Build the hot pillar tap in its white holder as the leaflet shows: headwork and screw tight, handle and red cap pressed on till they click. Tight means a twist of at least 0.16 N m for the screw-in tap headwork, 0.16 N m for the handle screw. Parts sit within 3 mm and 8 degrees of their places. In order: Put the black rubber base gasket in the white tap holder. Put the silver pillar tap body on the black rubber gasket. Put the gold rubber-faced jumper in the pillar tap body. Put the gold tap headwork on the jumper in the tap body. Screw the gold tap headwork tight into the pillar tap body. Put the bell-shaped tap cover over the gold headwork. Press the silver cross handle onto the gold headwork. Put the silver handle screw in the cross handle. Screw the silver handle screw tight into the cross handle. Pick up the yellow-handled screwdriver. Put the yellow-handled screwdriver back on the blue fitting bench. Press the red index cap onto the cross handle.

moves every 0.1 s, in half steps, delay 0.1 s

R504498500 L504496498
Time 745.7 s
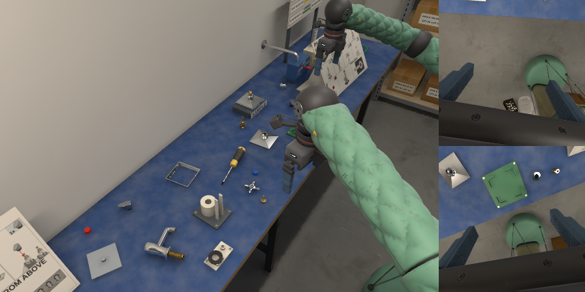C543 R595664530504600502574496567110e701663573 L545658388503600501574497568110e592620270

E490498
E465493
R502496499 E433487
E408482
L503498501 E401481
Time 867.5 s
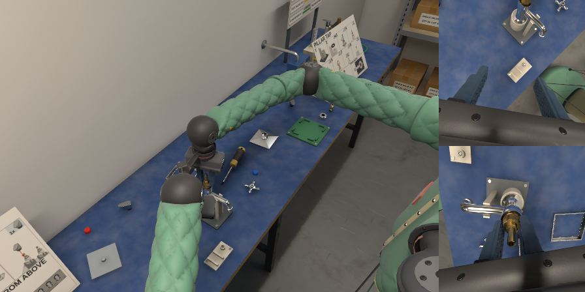C543 R483702423496600502405496531025e578660507 L479681379505591540600498492070e482660232

hold
hold
hold
R504496500500492500500
R504496498500458500500
R502496499500424500500
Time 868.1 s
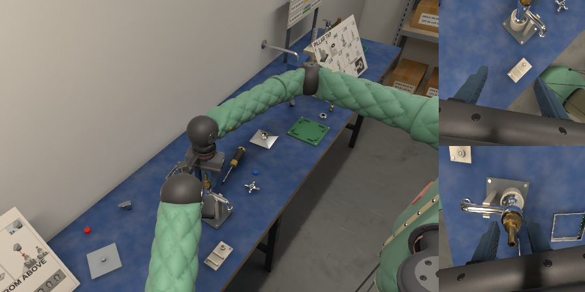C543 R483702423496600502404496529039e578660507 L479681379505591540600498492070e482660232

R502496499500408500500
R503496501501406502500
R503498501501406502500
R503498501500406500500
R504496500500406500500
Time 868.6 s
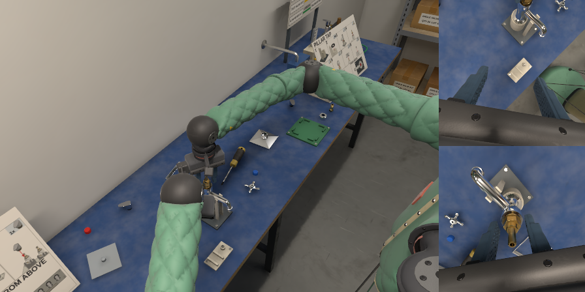C543 R483702423495600500408496460039e578658507 L479681379505591540600498492070e482660232

R503496501500406500500
R503496501500406500500
R502498499500406500500
R502498499500406500500
R503496501498404501500
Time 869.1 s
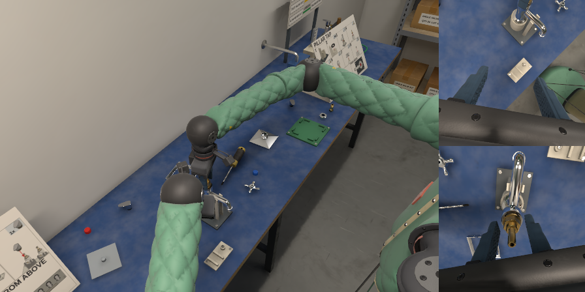C543 R483702423498600496478496402039e578656507 L479681379505591540600498492070e482660232

R504496500498406501500
R504496500500408500500
R503496501500408500500
R503496501500406500500
R503498501501404502500
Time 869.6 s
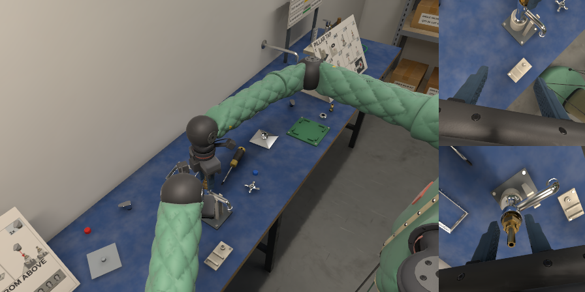C543 R483702423501600496553496415039e578654507 L479681379505591540600498492070e482660232

R503498501501408502500
R503498501500442500500
hold
R504496498500496500500
hold
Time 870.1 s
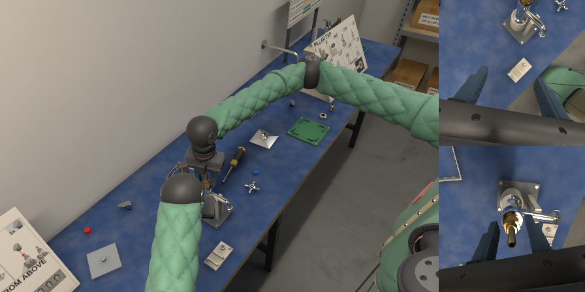C543 R483702423503600498595496469039e578653507 L479681379505591540600498492070e482660232

hold
hold
R503498501500500500497
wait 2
R503496501500500500497
hold
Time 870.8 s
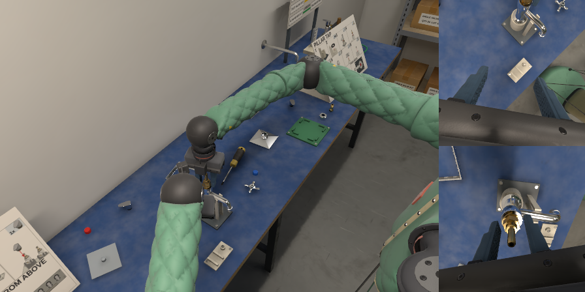C543 R483702423504600498595496470036e577653507 L479681379505591540600498492070e482660232

R503496501498500501497
hold
R504498500500500500497
hold
R502496499500500500497
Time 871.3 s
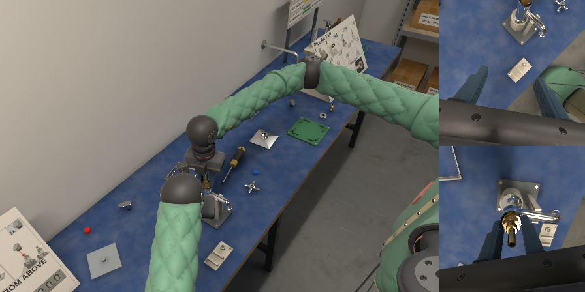C543 R483702423504600497595496470027e578653507 L479681379505591540600498492070e482660232

hold
R503496501500500500497
hold
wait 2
R504496500501500502497
hold
